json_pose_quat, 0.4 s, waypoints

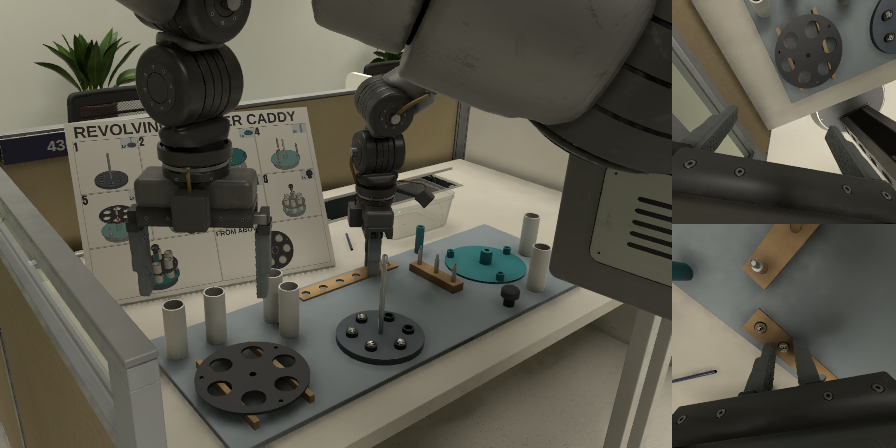R 592 -165 775, 0 0 -100, -77 64 0, 24. L 451 270 955, 0 0 -100, -71 -71 0, 110. Base. Camera -41 581 1268, 64 -66 -39, -71 -70 3
{"right": {"position": [0.592, -0.165, 0.775], "rotation": [0.001, 0.422, -0.907, 0.000], "gripper": 0.024}, "left": {"position": [0.451, 0.270, 0.955], "rotation": [0.002, 0.924, -0.382, 0.000], "gripper": 0.110}, "base": [0.000, 0.000, 0.000]}

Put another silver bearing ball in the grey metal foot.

{"right": {"position": [0.592, -0.165, 0.776], "gripper": 0.007}}
